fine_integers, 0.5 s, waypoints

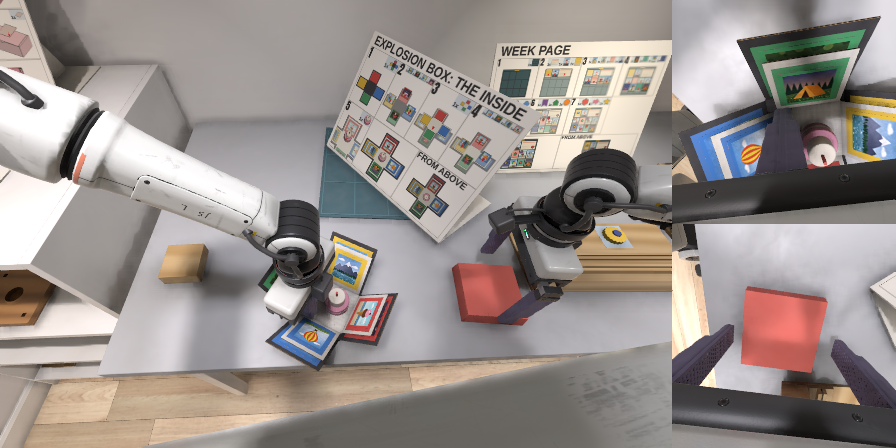R 323 -349 59, 0 0 -100, 97 -24 0, 128. L 345 3 17, 0 0 -100, 80 -60 0, 0. Base. Head -10 54. Camera 142 -13 562, 58 -10 -81, -17 -98 0
32319,-34945,5936,24758,19297,-37,12800,34490,334,1664,-28073,-14008,31,0,0,0,0,-1734,9407

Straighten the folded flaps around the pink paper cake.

32311,-34939,5924,24756,19299,-39,12800,34567,902,1817,-28077,-14008,25,25,0,0,1,-1734,9395
